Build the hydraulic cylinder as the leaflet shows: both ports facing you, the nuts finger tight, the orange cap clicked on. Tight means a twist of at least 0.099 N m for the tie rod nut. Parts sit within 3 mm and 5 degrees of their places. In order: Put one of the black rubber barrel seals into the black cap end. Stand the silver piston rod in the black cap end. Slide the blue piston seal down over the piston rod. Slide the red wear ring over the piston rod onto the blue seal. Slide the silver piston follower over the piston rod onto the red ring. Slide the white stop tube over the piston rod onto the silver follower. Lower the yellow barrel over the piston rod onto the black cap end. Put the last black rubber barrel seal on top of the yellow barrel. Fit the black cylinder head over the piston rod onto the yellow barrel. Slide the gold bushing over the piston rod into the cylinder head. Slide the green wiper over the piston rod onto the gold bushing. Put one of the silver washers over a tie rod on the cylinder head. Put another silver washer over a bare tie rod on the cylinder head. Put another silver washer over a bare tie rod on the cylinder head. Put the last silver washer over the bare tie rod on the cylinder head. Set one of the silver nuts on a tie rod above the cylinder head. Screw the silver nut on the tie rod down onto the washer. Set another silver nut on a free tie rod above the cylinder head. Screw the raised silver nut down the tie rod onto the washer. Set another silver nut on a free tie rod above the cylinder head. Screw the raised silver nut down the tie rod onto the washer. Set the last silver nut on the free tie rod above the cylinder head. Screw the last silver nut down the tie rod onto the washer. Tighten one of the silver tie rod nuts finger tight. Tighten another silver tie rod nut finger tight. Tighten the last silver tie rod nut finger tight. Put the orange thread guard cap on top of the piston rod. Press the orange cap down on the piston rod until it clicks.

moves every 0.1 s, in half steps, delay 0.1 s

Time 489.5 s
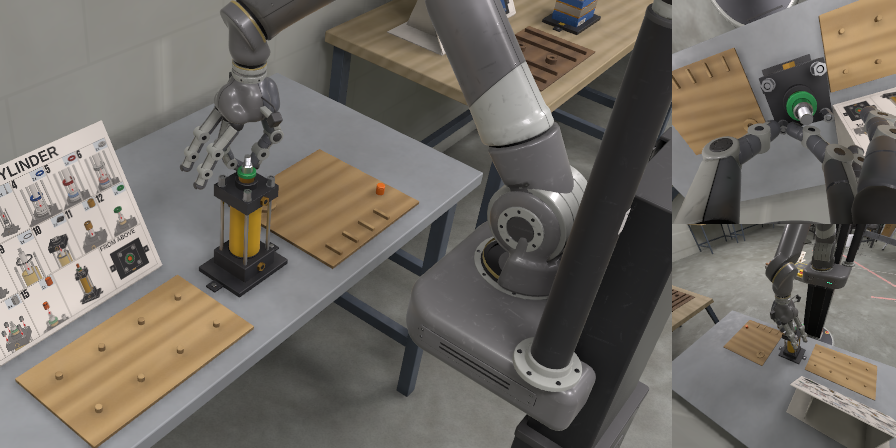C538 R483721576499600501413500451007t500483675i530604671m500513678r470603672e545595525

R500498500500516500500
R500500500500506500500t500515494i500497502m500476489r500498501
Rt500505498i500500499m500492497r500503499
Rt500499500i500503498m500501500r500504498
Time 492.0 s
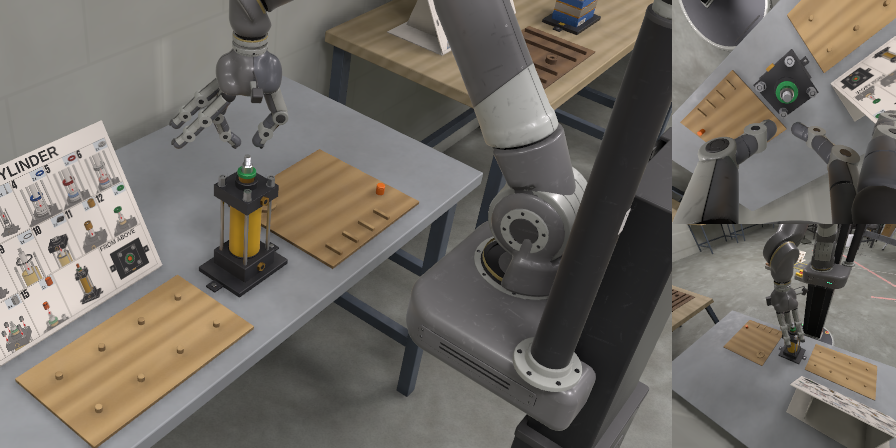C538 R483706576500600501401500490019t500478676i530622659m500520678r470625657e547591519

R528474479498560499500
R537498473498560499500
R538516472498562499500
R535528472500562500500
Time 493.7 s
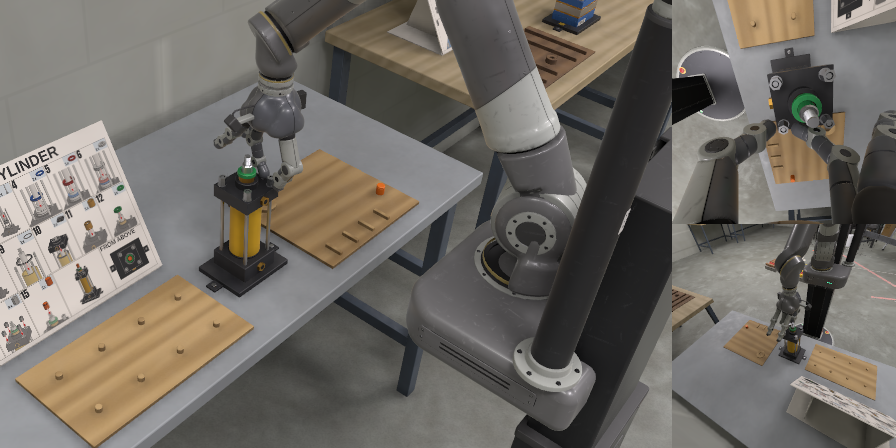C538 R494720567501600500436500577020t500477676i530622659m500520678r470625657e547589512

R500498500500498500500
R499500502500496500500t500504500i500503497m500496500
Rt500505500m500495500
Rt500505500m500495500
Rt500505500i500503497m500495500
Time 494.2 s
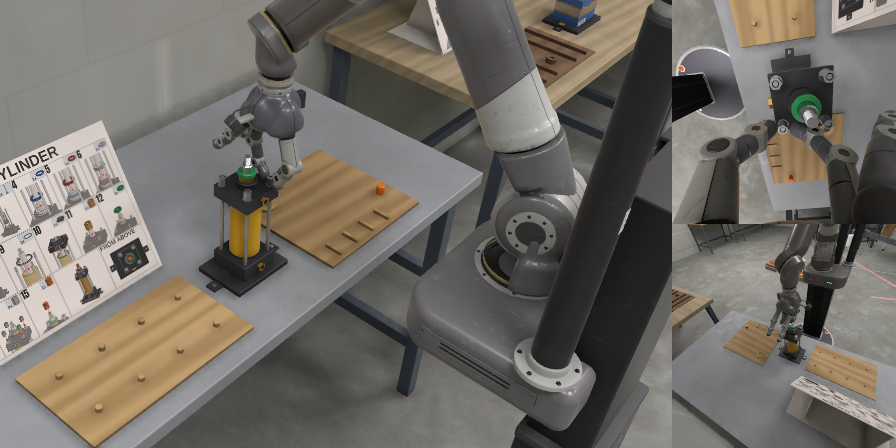C538 R494720567501600500435500576014t500479676i530622660m500517678r470625657e547589512

Rt500499500m500495500
Rt500501500m500499500
Rt500509497i500502498m500488495r500497503
Rt500517493i500498501m500478489r500493506
Rt500522490i500495504m500470484r500493506
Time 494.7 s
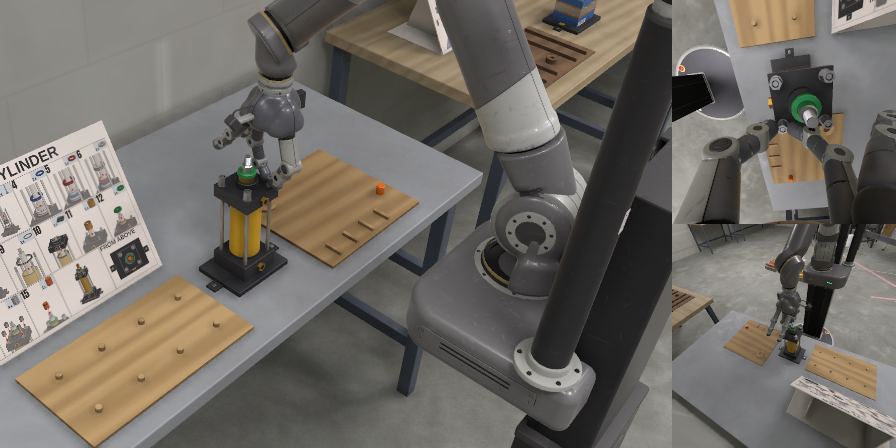C538 R494720567501600500435500576009t500481676i530621661m500514678r470624657e547589512

Ri500494505r500492506
R500498500500502500500i500495504m500470484r500492506
R500498500500514500500i500496503r500492506
R502498501500526500500r500492505
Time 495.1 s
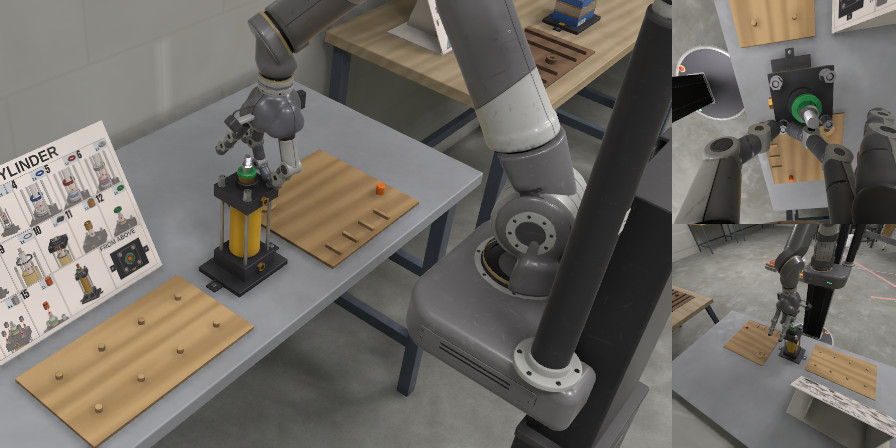C538 R494721567501600500435500576006t500483676i530612667m500513678r470615665e547589512

R500498500500532500500i500498501r500492505
R500498500500534500500i500498501r500492505
R500498500500532500500r500492505
R500498500500526500500i500496502
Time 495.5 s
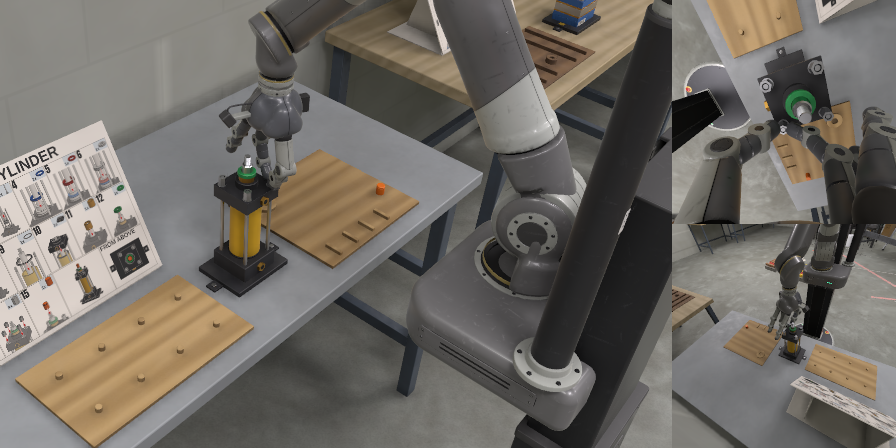C538 R494721567501600500454500589007t500483676i530608670m500513678r470605671e546589511

R500498500500516500500
Rt500516493m500477489r500499500
Rt500505498i500502499m500492497r500501499
Rt500499500i500503498m500501500r500502499
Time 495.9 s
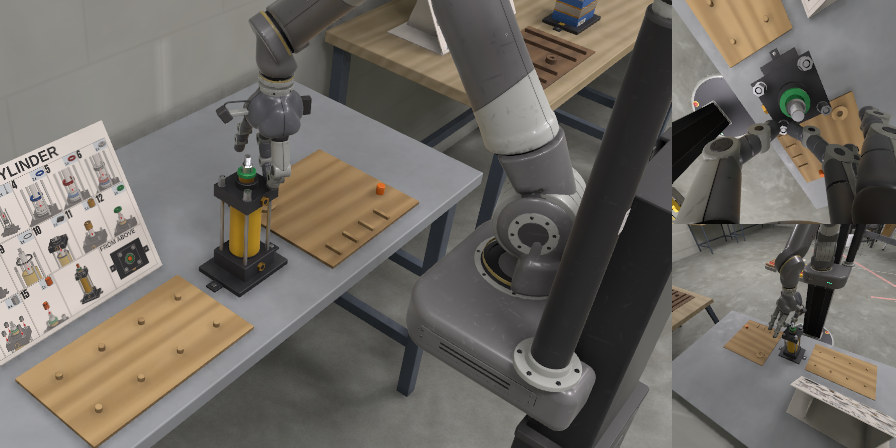C538 R494720567501600500466500594007t500482676i530604672m500513678r470599675e546589510

Rt500498500m500502500
R502500501t500497500m500502500
Rt500497500m500503500
Rt500497500
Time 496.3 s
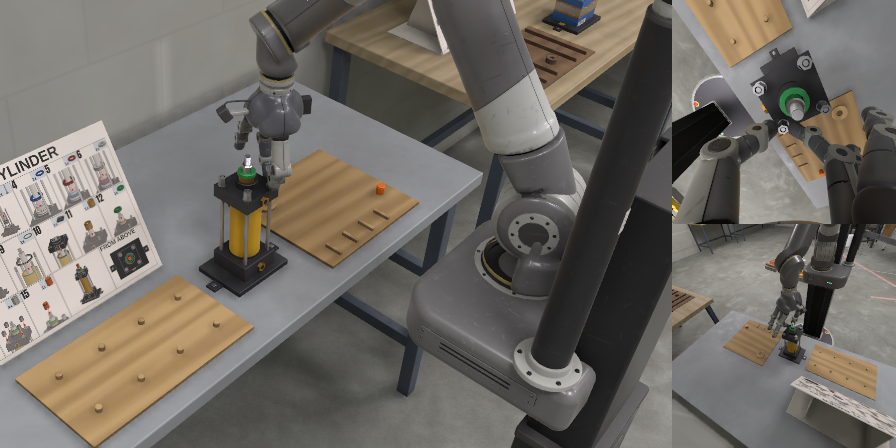C538 R494720567501600500466500594013t500479676i530607670m500516678r470601674e546589510

Rt500498500i500503499m500503500r500503498
R500500500t500500499i500510493r500513492
Rt500501500i500512491m500502500r500515490
Ri500510492r500513491
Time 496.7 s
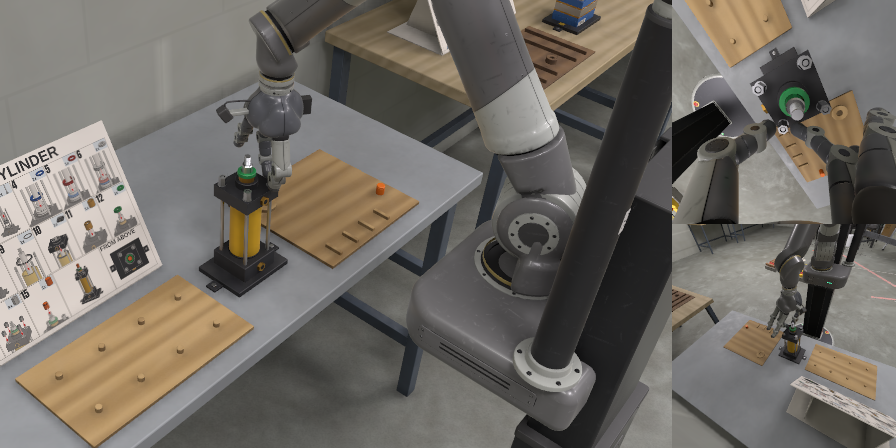C538 R494720567501600500466500594018t500478676i530613667m500519678r470609669e546589510

Rt500500501i500511491r500510492
Rr500508493
Ri500505496r500506495
hold
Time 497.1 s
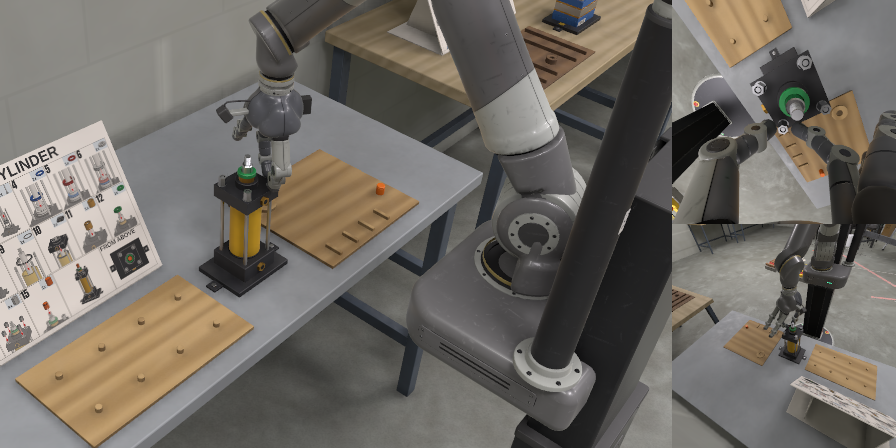C538 R494720567501600500466500594019t500478676i530623659m500520678r470622660e546589510

Rr500502498
hold
R500496500
R500482500r500503497
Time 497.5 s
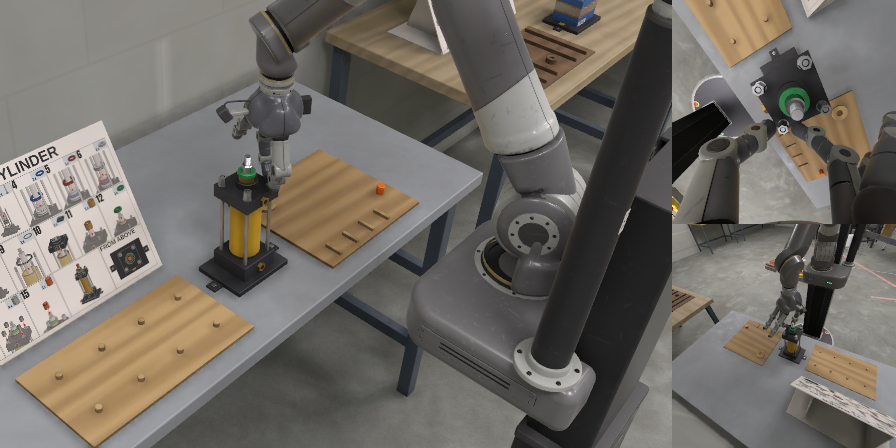C538 R494720567501600500466500594019t500478677i530624657m500520678r470622660e546589510

R500464500r500505496
R499440502
R494424501500502500500r500502498
R467432496500508500500
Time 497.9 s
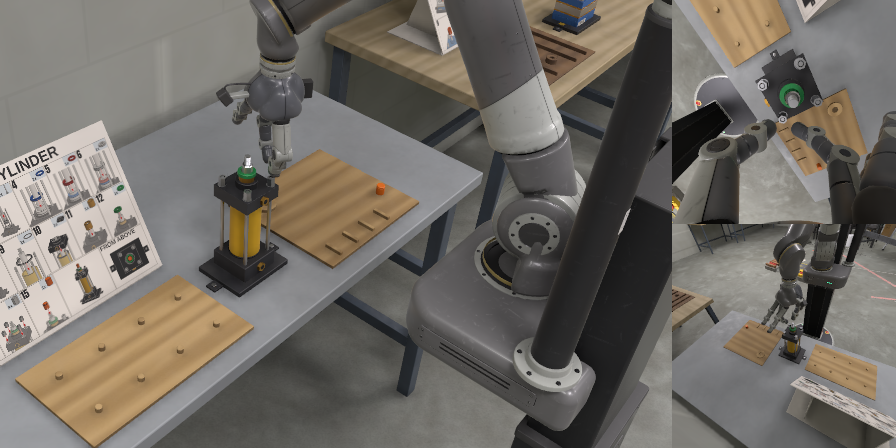C538 R494710567500600500466500594019t500478677i530624657m500520678r470625657e550587508

R437452493498514499500
R415492491500520497500e444528496
R411528490498520499500e429540499
R436556490500514500500
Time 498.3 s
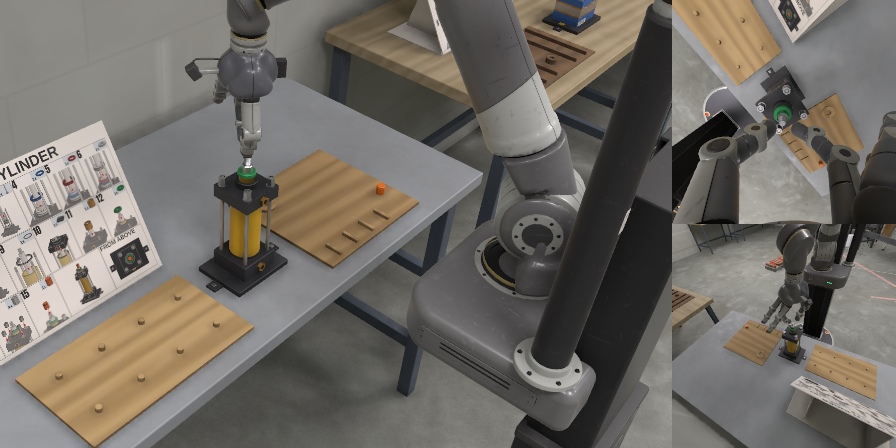C538 R479703566501600500478500598019t500478677i530624657m500520678r470625657e546588506

R470570496502508501500
R490560500
R499542502
R500530500
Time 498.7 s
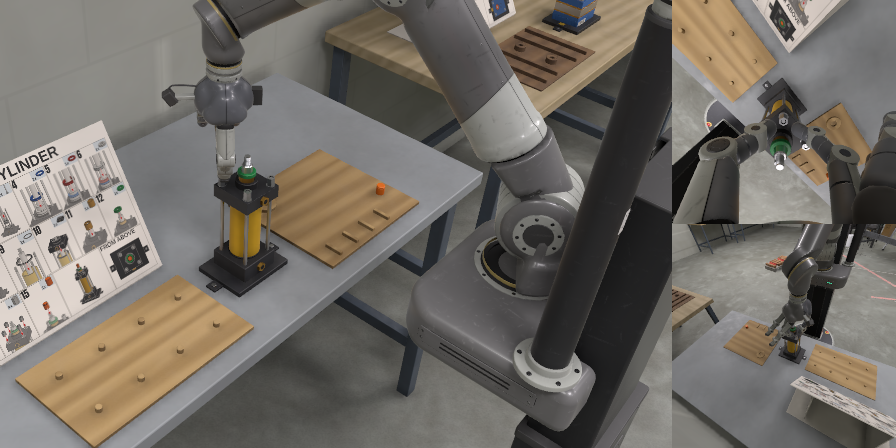C538 R472716565502600500483500599019t500478677i530624657m500520678r470625657e535595507

R500522500
R502514501
R502506501
hold
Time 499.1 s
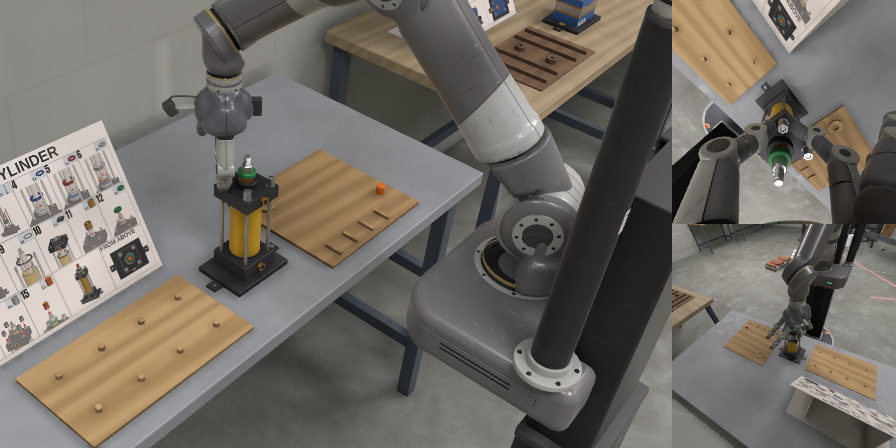C538 R472720565501600500483500599019t500478677i530624657m500520678r470625657e533597508

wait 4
R500500500
Rt500506500m500495500
Rm500494500
Rt500507499
Rt500501499m500494499
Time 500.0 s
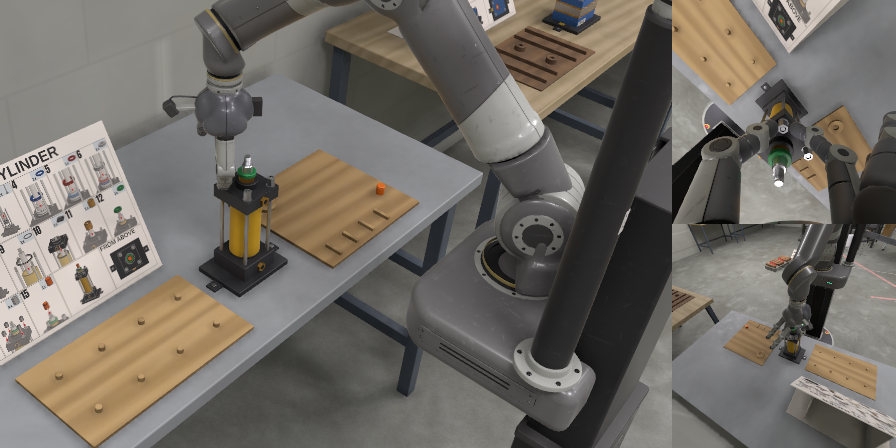C538 R472720565501600500483500599012t500481677i530624657m500517679r470625657e533597508

R499500502t500503499m500498499
Rt500510496i500497502m500487495r500497503
Rt500518493i500494505m500477489r500493506
Rt500523489i500493506m500469484r500493506
Ri500492506m500470484r500492506
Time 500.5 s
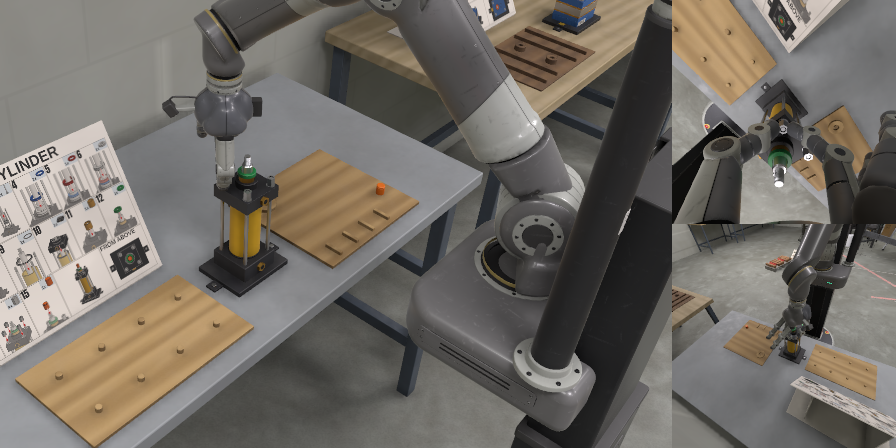C538 R472721565501600500483500599007t500483676i530621660m500513678r470622660e533597508

Ri500492506r500492506
Ri500492506r500492506
R500498500500514500500i500492505r500492505
R500498500500528500500i500492505r500492505
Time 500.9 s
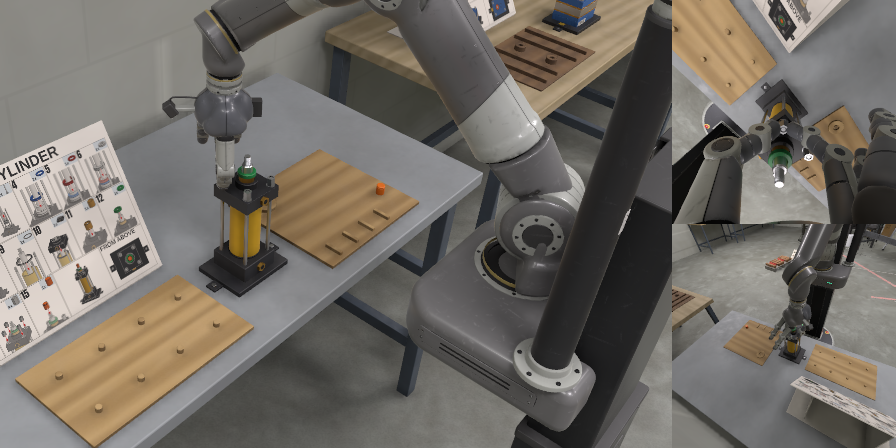C538 R472721565501600500483500599006t500483676i530612667m500513678r470612667e533597508

R499498502500532500500i500492505r500493504
R499498502500532500500i500492505r500493504
R499498502500530500500
R499498502500528500500r500495502
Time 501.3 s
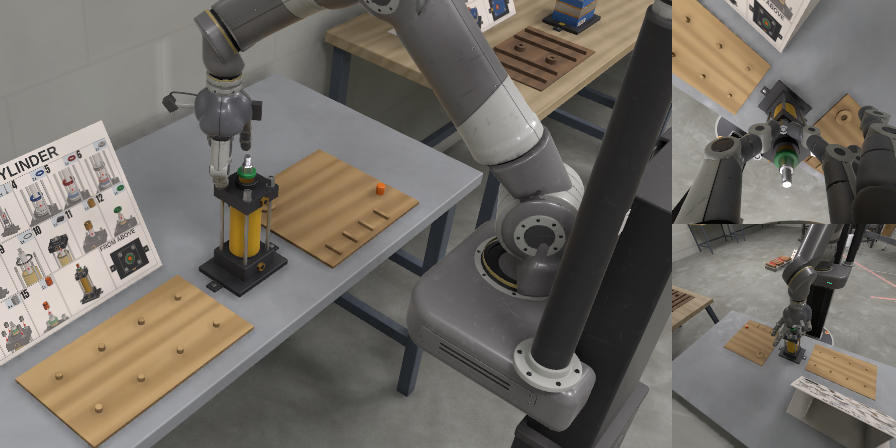C538 R472721565501600500506500600006t500483676i530602673m500513678r470603673e532598506

R499498502500518500500
Rt500517493m500477489
Rt500506498m500492497r500502500
Rt500499500i500501500m500501500r500503499
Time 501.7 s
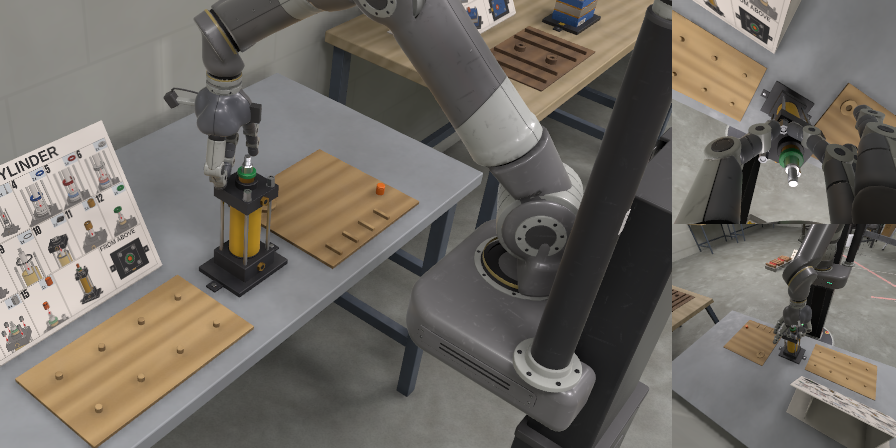C538 R472721565501600500519500598007t500483676i530599675m500514678r470599675e531598505

Rt500498500m500502500
Rt500497500m500503500
Rt500497499i500499500m500503499
Rt500496499i500508495m500504500r500512493
Ri500518488r500516490
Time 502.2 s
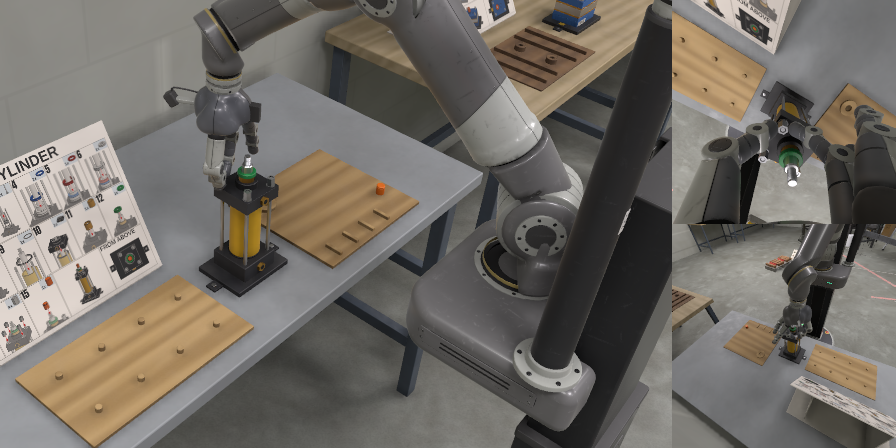C538 R472720565501600500519500598014t500479676i530600675m500517678r470601674e531598505

Rt500499500i500518488r500514490
Ri500514489r500510492
Ri500508493m500501500r500509492
Ri500505496r500507494
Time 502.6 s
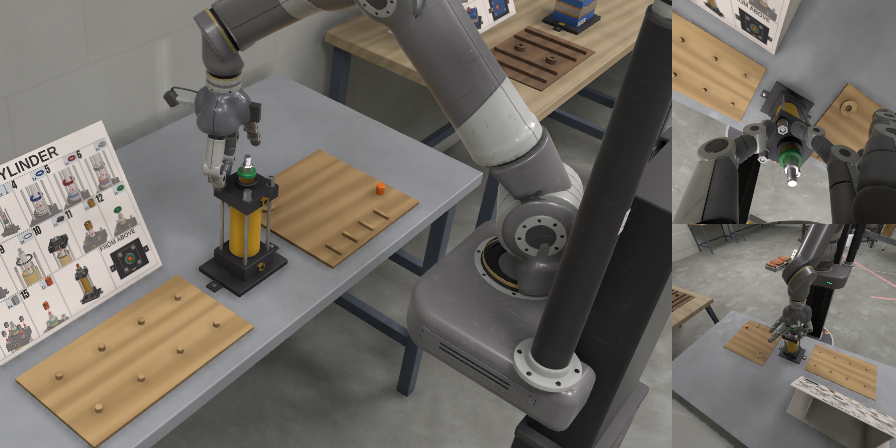C538 R472720565501600500519500598019t500477676i530618663m500519678r470617663e531598505

Rr500505496
hold
Ri500505496
R500500500499496502500
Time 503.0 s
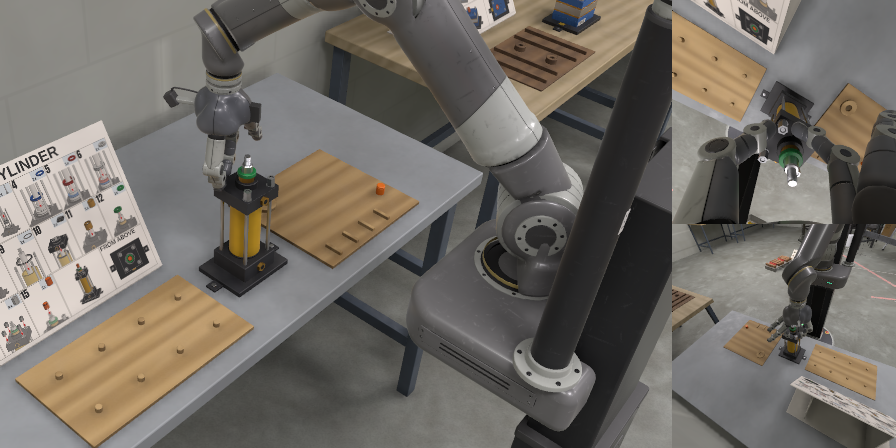C538 R472720565501600500519500598019t500477676i530621660m500520678r470625657e531598505

R500500500500484500500
R502500501500472500500
R501500498500478500500
hold
